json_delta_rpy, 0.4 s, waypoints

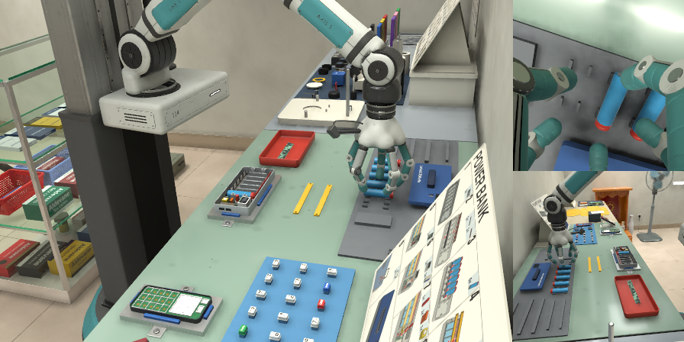R 686 -26 813, 1 -5 -100, 44 90 -5, 68, tips 0 -41 146, 40 -13 146, 25 34 146, -25 34 147, -40 -13 146. Base. Camera 972 -1015 1343, -46 77 -44, 87 48 -7

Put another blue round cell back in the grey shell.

{"arm": {"position": {"x": 2.0, "y": 0.0, "z": -16.7}, "rotation": {"roll": 0.1, "pitch": -0.3, "yaw": 0.0}, "thumb": {"thumb_x": 0.0, "thumb_y": 0.6, "thumb_z": 0.3}, "index": {"index_x": 0.4, "index_y": -0.6, "index_z": 0.3}, "middle": {"middle_x": 0.1, "middle_y": 0.0, "middle_z": -0.1}, "ring": {"ring_x": 0.0, "ring_y": -0.2, "ring_z": 0.1}, "little": {"little_x": -0.1, "little_y": -0.1, "little_z": -0.1}}}
